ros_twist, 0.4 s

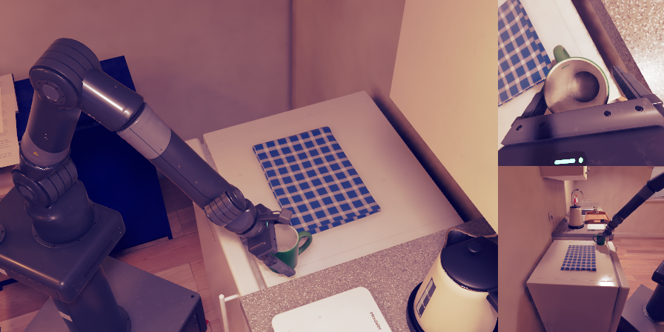R 150 -582 901, 29 -49 -82, -86 -51 -1, 110. Camera -564 -896 2038, 59 33 -74, 44 -90 -5

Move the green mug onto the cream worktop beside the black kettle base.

twist: {linear: {x: 0.000, y: 0.000, z: 0.000}, angular: {x: 0.00, y: 0.00, z: 0.00}}
gripper: {position: 0.070}
